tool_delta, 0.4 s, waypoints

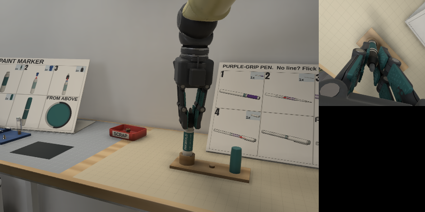R 78 141 606, -1 99 13, 99 0 11, 18. Camera 269, 0 18 98, 100 -2 0

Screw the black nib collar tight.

R499501501500499592482
